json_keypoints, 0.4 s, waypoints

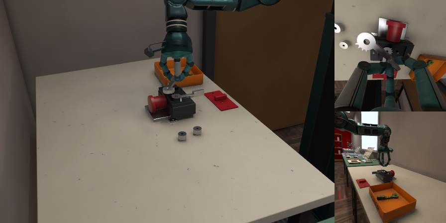R 499 -52 118, -5 -16 -99, -30 -94 17, 5, tips 0 -4 144, 18 10 152, -7 4 147. Base. Camera 782 850 535, -23 -84 -49, -96 28 -3
{"arm": {"points": [505.4, -33.6, 236.7, 502.9, -40.5, 116.3, 495.3, -64.4, 120.5], "thumb": [0.0, -4.1, 144.2], "index": [18.1, 10.5, 151.5], "middle": [-6.9, 4.0, 147.4]}, "base": [0.0, 0.0, 0.000]}

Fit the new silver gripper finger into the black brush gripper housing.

{"arm": {"points": [464.4, -65.3, 227.1, 470.5, -60.7, 104.5, 426.4, -88.3, 112.5], "thumb": [2.0, 18.9, 125.2], "index": [-26.9, -20.5, 98.5], "middle": [22.1, -4.0, 126.5]}, "base": [0.1, 0.0, 0.000]}
